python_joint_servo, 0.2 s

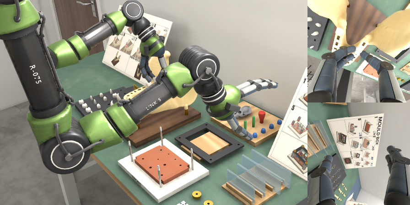R joints 12 -2 115 -3 -91 -5, 586 -335 261, 86 -18 -48, 49 -1 87, 126, tips 0 -75 146, 12 74 147, -12 74 147. L joints -3 15 92 35 -87 121, 579 132 194, -1 0 -100, 40 -91 -1, 11, tips 0 12 145, 12 -15 146, -12 -18 147. Torso joints 827. Base. Camera -93 -938 809, 45 74 -49, 82 -57 -10
right.servo_j([0.212, -0.036, 2.006, -0.056, -1.595, -0.080])
right.gripper.move(0.126)
right.move_thumb(0.000, -0.075, 0.146)
right.move_index(0.012, 0.074, 0.147)
right.move_middle(-0.012, 0.074, 0.147)
left.servo_j([-0.053, 0.257, 1.607, 0.609, -1.521, 2.118])
left.gripper.move(0.011)
left.move_thumb(0.000, 0.012, 0.145)
left.move_index(0.012, -0.015, 0.146)
left.move_middle(-0.012, -0.018, 0.147)
torso.move(0.827)
base.move(0.000, 0.000, 0.000)

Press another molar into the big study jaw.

right.servo_j([0.212, -0.036, 2.007, -0.055, -1.595, -0.080])
left.servo_j([-0.083, 0.270, 1.551, 0.604, -1.465, 2.116])
left.gripper.move(0.000)
left.move_thumb(0.000, 0.005, 0.142)
left.move_index(0.012, -0.006, 0.143)
left.move_middle(-0.012, -0.019, 0.147)
